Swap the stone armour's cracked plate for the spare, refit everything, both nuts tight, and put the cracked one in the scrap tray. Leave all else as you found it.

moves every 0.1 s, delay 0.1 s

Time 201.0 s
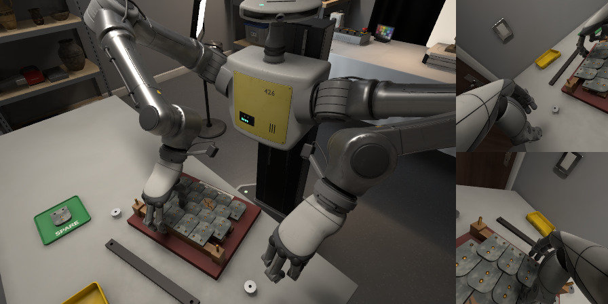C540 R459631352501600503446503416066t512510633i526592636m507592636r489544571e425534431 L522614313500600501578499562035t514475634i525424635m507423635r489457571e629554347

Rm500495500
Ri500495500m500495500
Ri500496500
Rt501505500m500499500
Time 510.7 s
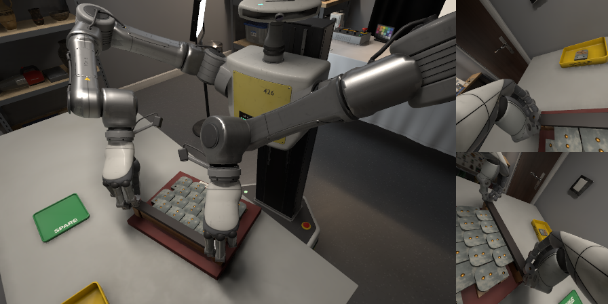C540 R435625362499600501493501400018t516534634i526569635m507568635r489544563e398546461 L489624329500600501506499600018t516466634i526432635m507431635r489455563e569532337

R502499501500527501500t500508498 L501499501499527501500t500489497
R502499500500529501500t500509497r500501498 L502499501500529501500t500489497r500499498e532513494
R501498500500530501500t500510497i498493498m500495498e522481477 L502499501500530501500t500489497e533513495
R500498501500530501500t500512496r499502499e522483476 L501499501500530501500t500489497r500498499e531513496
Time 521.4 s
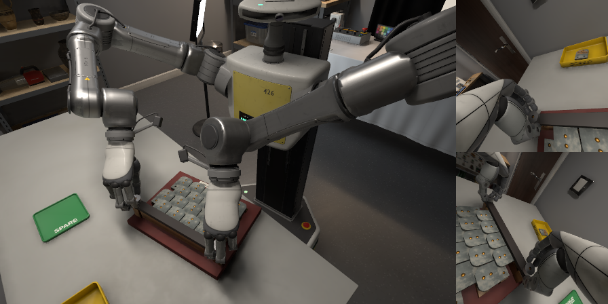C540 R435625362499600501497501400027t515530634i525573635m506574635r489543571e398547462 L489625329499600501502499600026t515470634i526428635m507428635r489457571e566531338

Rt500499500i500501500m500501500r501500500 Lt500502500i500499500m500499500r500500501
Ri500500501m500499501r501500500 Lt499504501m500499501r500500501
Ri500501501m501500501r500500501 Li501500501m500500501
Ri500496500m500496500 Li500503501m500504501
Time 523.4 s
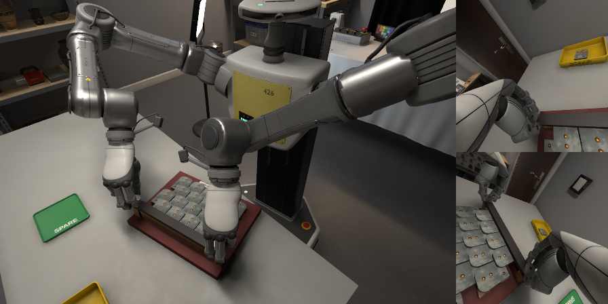C540 R435625362499600501491501400018t516534634i526569635m507569635r489545561e399546461 L489625329499600501508499600018t516466633i525432635m507431635r489455561e569532338

R502499501500528501500t500508498r500502499 L502499501499528500500t500491497r500498499e529511493
R502499501499529501500t500508497 L502500501499529500500t500491497e531513493
R501499501499530501500t500509497 L501500501500529501500t500491497e532514493
R501499501500530501500t500509497 L501499501500529501500t500491498
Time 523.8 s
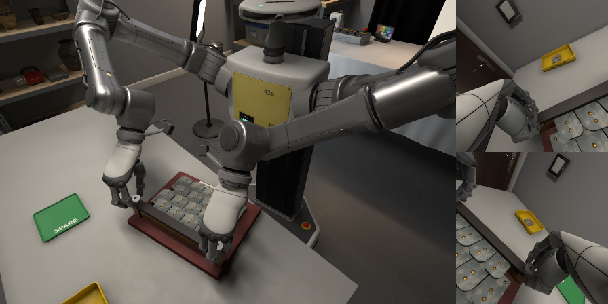C540 R435625362499600500453500412018t516534633i526568635m507569635r489547560e407538454 L489625329500600500547500588018t516466633i525432635m507431635r489453560e581536336

R501499501500530500500t500509497e522487474 L501499500500530500500t500491498
R501499502500530500500t500509497 L501500500500530500500t500491498
R501498502500530501500t500509498 L501499501500529501500t500491497
R501499501501529501500t500508498 L502499500500529501500t500490497
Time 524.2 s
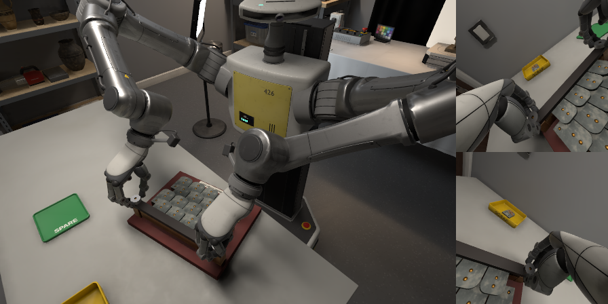C540 R435625362500600500421500439018t516534633i526568635m507568635r489547560e415533444 L489625329500600500579500562018t516467634i525433635m507432635r489453560e592541335

R501499501500529500500t500509498 L502499500500529500500t500490497e516509499
R501499502500529500500t500509497 L502499500500529500500t499491498e511509498
R501499502500530500500t500509497 L501500500500529500500t499491498e506505499
R501499501500530500500t500509497 L502500500500529500500t499491498e498497501
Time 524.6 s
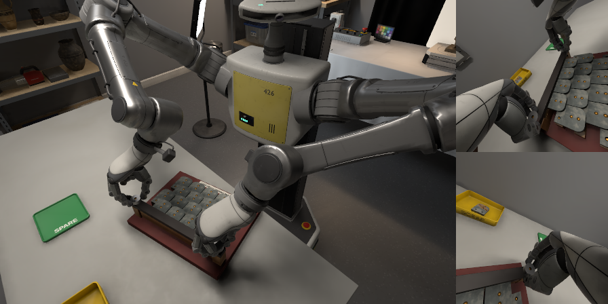C540 R435625361500600500403500477018t516534633i526568635m507568635r489547560e423533435 L489626328500600499597500524018t516466633i525432635m507432635r489453560e597543335

R501499501500529500500t500509498 L502500500500529500500t499491498e493494501
R500499501501529500500t500508498 L501500500500529500500t499492498e491501496
R501499501501529500500t500509498 L500500500500529500500t499492498i499507498
R501499501500529500500t500509498 L500500500500529499500t499492498
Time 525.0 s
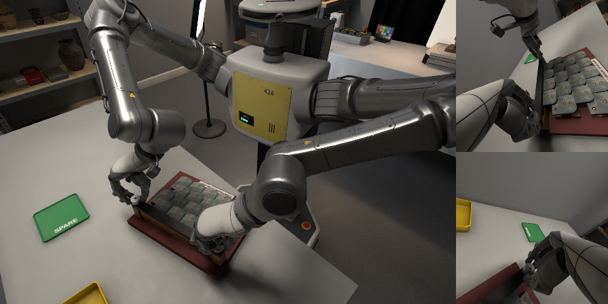C540 R434625361501600501402501519018t516534633i526568635m507568635r489547560e428535427 L489625328499600499599501483018t516466634i526432636m507431635r489453560e596544334

R500499501500529500500t500509498 L501500500500529499500t499492498
R500499501500529500500t500509498 L501500501500529499500t499492498
R500499501500528500500t500509497 L500500501501530500500t499492498e481519487
R500500501500528500500t500510497m499496498e506513486 L500500501501530500500t499492498e477516488
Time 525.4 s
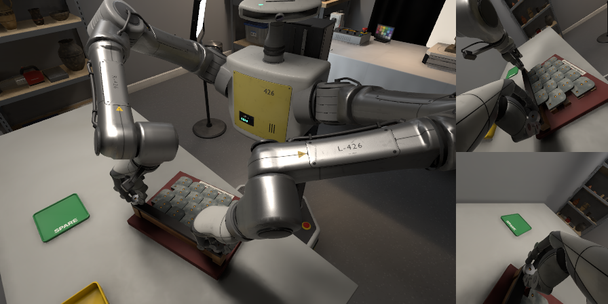C540 R434625361501600500418501557018t516534634i526568635m507568635r489547560e431540421 L489625327499600499583500444018t516466634i526432636m507431635r489453560e591552328

R500500502500529500500t500509497 L500500501500530499500t499492498e475515489
R500499502500529500500t500510497m500496498 L500500500500529499500t499492498e473514489
R500500502500529500500t500509497 L500500501500529499500t499492498e471513491
R500500501500529500500t500510497 L500500501500529499500t499492498e470512492
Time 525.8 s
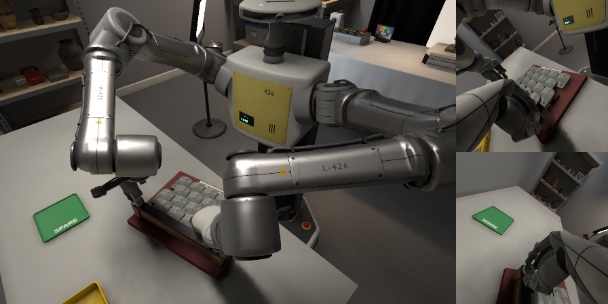C540 R434625362500600500448500586017t516533633i526567635m507567634r489547560e431545417 L489626327498600499553500416018t516466634i526432636m507431635r489453560e583557325

R500499501499529500500t500510497 L500499501500530499500t499492498e469511493
R500499502499529499500t500510497 L500500501500530499500t499492498e468510495
R499500502500528499500t500510497m500497499 L500500501499530499500t499492498e468509496
R499500502500528499500t500510497 L500499501499529499500t499492498e469509497
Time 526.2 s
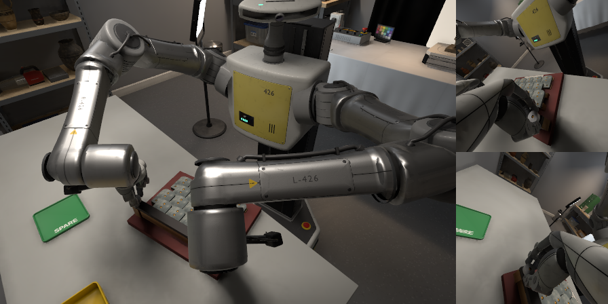C540 R434625362501600499488501599018t516533633i526567635m507566634r489547560e429550416 L488625327498600499514499401018t516466634i526432636m507431635r489453560e572561323

R500499501500529500500t500510497 L501500501500529499500t499492497e469507498
R500499501499529500500t500510497m500498499 L501500501499529499500t499492497
R499500501499529500500t500510497 L500500501499530499500t499492497
R499500502499529500500t500510497 L500500501499530499500t499492498e471502503
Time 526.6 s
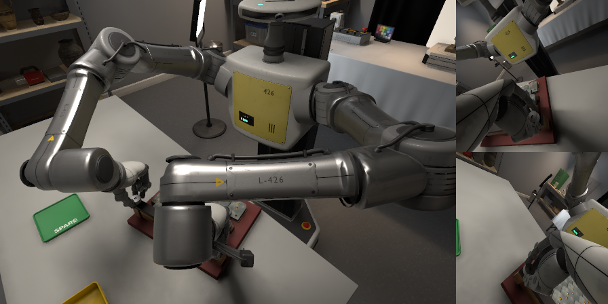C540 R434625362500600499529501596017t516533633i526567635m507567634r489547560e425554417 L488626327497600499473499404018t516466633i526432635m507431635r489453560e562563322

R499500502500529499500t500510497 L500500501499529499500t499491498i499506498e472499505
R499500502500529499500t500510498 L500499501499529499500t499491498e475500504
R499500502499529499500t500510498 L500500501499529499500t499491497e478504503
R500500502499529500500t500510498 L500500501499529499500t499491497e480502503
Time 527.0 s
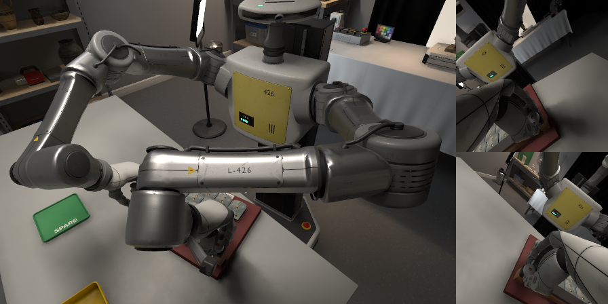C540 R434626362500600499565501576017t516533633i526567635m507567634r489547560e419555421 L488626328498600500436498423018t516466634i525433635m507431635r489453560e553563324

R500500502499529500500t500510497 L500499501499529499500t499491497e481495506
R500500502499527500500t500510497 L499500502499527500500t499491497e482487508
R500500502499517499500t500510497 L500499502499517500500t498491497e488490507
R500500502t500510497 L500499501499507500500t498491498i500505499e493497503
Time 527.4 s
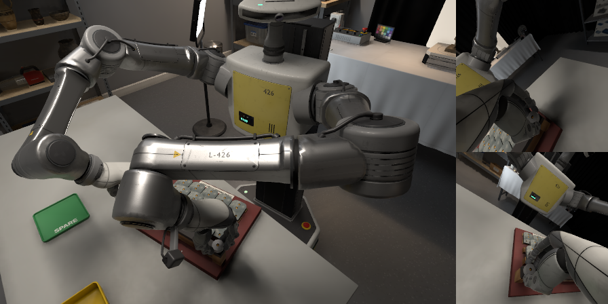C540 R434626362499600499588501548017t516533634i526567635m507567634r489547560e413554428 L488626328498600500413498451018t516467633i525433635m507432635r489453560e548559326

Rt500510497 Lt498490498
Rt500510497 Lt498490498
Rt500510497 Lt498491497
Rt500510497 Lt498491497
Rt500510497 Lt498491497
Rt500510498m500497500 Lt498491497
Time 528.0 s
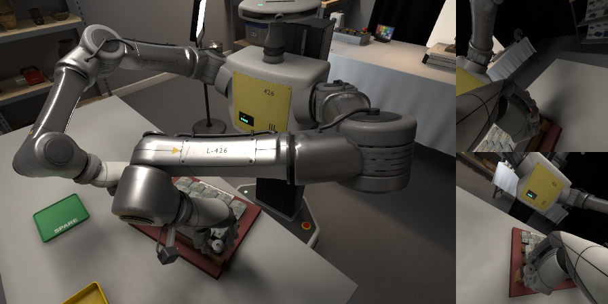C540 R434625362500600498588501548018t516533634i526567635m506567635r489547560e413554428 L488626328498600500413498451019t516467634i526433636m507431636r489453560e548558326

Rt500510498 Lt498491497
Rt500508498i499496499m500498500 Lt499493498i499504499m500504499
Rt500503499i500498500m500499500 Lt499497500i500501500m500502500
Rt500500499i500501500m500500499 Lt500501500i500499500m500499500
Rt500499500m500501500
Ri500501500m500502500 Lt500501500i500499500
Rt500499500i500501500m500502500 Lt500501500i500499500m500499500
Rt500498500i500503500m500503500 Lt500503500i500497500m500497500
Rt499497500i500504500m500504500 Lt499504500i500496500m500495500
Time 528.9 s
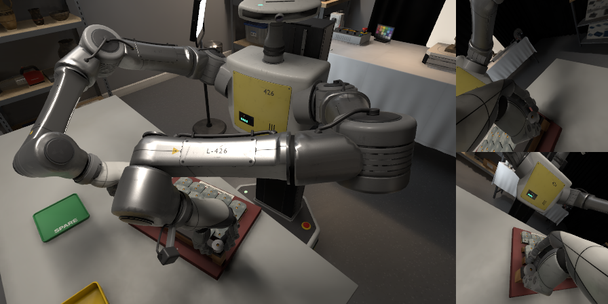C540 R434626363500600498588501548022t515531634i526569635m506570635r489547560e413554428 L487626328498600500413498451023t515469634i526431635m507429635r489453560e548559326

Lt500502500i500496500r500501501
Ri500504500r500498504 Lt500502500i500496500m500498500r500502505
Rt500498500m500502500r500499505 Lr500503507
Rr500499506 Lt500502501i499499500r500503507
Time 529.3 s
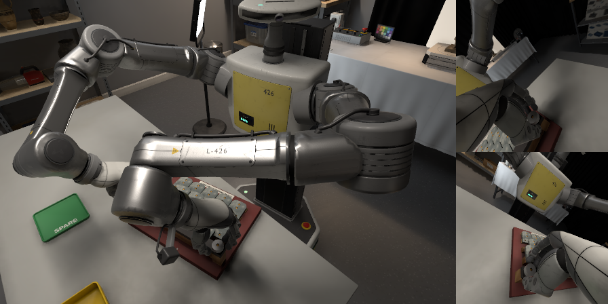C540 R434626363500600498588501548029t515528634i526574635m506573635r489545564e413554428 L487626328498600500413498452030t515472633i526425635m507425635r489455565e548558326

Ri499501500r500499506 Lr500501506
hold
Rr500498504
Lr500500501
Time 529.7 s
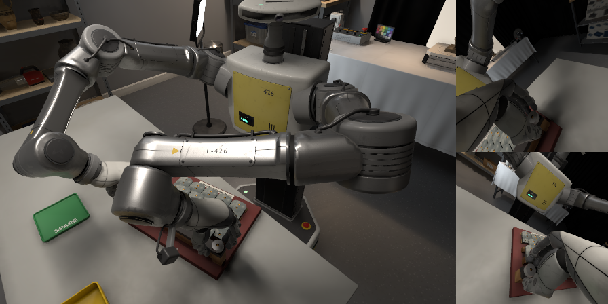C540 R434626363500600498588501548031t515527634i525575635m506575635r489544570e413554428 L487626328498600500413498451032t515473634i525425635m507425635r489456570e548558326

hold
R501499501500498500500 L501499501500498500500
R501499501500483500500 L501499501500482500500
R501499501500465501500 L501499500500464500500e510500497
R502499500500454501500 L502500499501454500500e517498497
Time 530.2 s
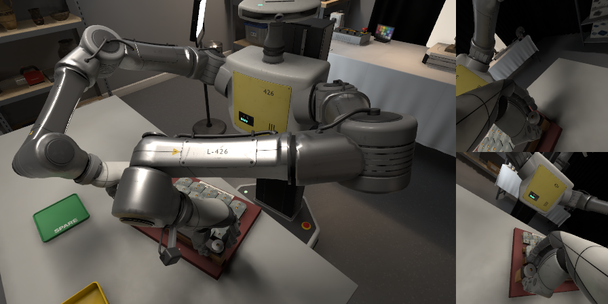C540 R434626363500600498579501561031t515527634i525575635m506575635r489543571e416555424 L487626328498600499422498438032t515473634i525425635m507425635r489457571e550558326

R502499500501451501500 L502499499501451501500e524498496
R502499501501451501500 L502499501501451501500e530498496
R501498501501451501500 L502498502501451501500e534495497
R501498502500451501500 L502498502501451501500e539496498
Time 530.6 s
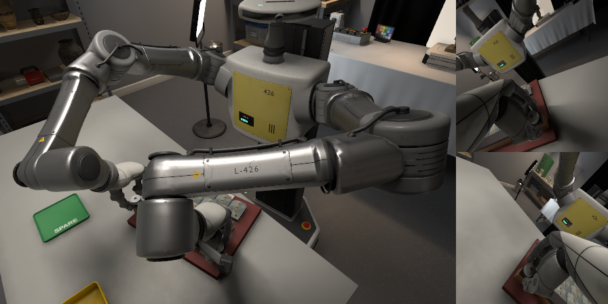C540 R434626362501600498523502597031t515527634i525575635m506575635r489543571e425553416 L488626327499600499479499402032t515473634i525425635m507425635r489457571e562556325

R501499502500451501500 L502498501501451501500e544501498
R501499502500451501500 L501498501501451501500
R500499501501451501500e512479505 L499499500501450501500
R499499501500451501500 L499499500500450501500m498506498
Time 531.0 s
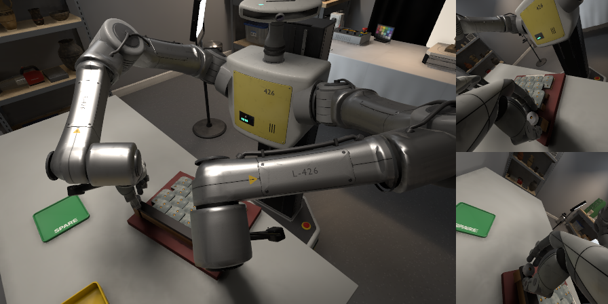C540 R434626362502600499455502589031t515527634i525575635m506575635r489543571e430545417 L489626327500600499546499411034t515473634i525425635m508420637r489457571e580553326

R499499502500451501500 L500499500500450501500m498507498e534478516
R499498502500451501500 L500499501500450501500e525469521
R500498502500452501500 L499498500499452501500m499506499e512458526
R500499502500462501500 L500498501499463502500e500458526
